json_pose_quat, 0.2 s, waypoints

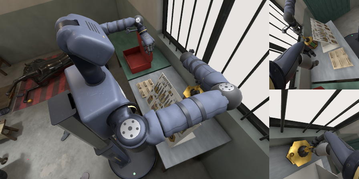R 591 -92 1057, 0 1 -100, 63 -78 0, 3, tips 14 40 125, 24 54 125, 6 62 126, -9 40 65, -22 39 59. L 470 297 1126, 0 -7 -100, -1 100 -7, 7, tips 16 -31 125, 15 -62 126, 6 -44 75, -10 -40 66, -22 -39 60. Base. Camera 52 -373 1733, 21 57 -79, 85 -51 -14
{"right": {"position": [0.591, -0.092, 1.057], "rotation": [0.003, -0.942, -0.334, -0.002], "gripper": 0.003, "thumb": [0.014, 0.040, 0.125], "index": [0.024, 0.054, 0.125], "middle": [0.006, 0.062, 0.126], "ring": [-0.009, 0.040, 0.065], "little": [-0.022, 0.039, 0.059]}, "left": {"position": [0.470, 0.297, 1.126], "rotation": [0.001, -0.003, 0.999, -0.034], "gripper": 0.007, "thumb": [0.016, -0.031, 0.125], "index": [0.015, -0.062, 0.126], "middle": [0.006, -0.044, 0.075], "ring": [-0.010, -0.040, 0.066], "little": [-0.022, -0.039, 0.060]}, "base": [0.000, 0.000, 0.000]}

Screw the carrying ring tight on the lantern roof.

{"right": {"position": [0.590, -0.092, 1.057], "rotation": [-0.001, -1.000, 0.001, 0.000], "gripper": 0.000, "thumb": [0.018, 0.059, 0.116], "index": [0.021, 0.044, 0.122], "middle": [0.005, 0.051, 0.122], "ring": [-0.010, 0.040, 0.060], "little": [-0.021, 0.040, 0.056]}, "left": {"position": [0.471, 0.296, 1.128], "rotation": [0.002, 0.001, 0.999, -0.035], "gripper": 0.006, "thumb": [0.016, -0.030, 0.125], "middle": [0.007, -0.044, 0.074], "ring": [-0.010, -0.041, 0.065], "little": [-0.021, -0.039, 0.059]}}
